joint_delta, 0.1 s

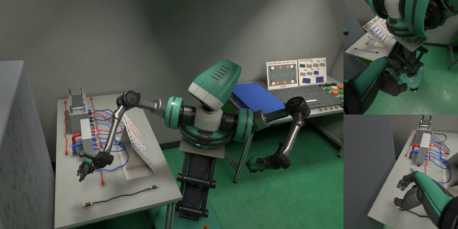R joints -38 132 10 84 -90 78 -1, 472 -593 1057, 42 -40 -82, -84 -52 -17, 28, tips 15 25 125, 24 68 125, 6 68 126, -10 40 66, -22 39 60. L joints -2 132 0 117 -20 88 94, 254 291 1143, -35 20 -91, 32 94 9, 29, tips 15 -25 124, 24 -69 125, 7 -68 125, -10 -40 66, -21 -39 60. Torso joints 321. Base. Camera 1289 -32 2093, -82 -12 -56, -19 98 8

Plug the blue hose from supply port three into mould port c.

R550503437522527494504499t500500500r500501500l501500500 L500500500500500499500501t500500500i500500500m500499500r500500500l500499499 B500500500
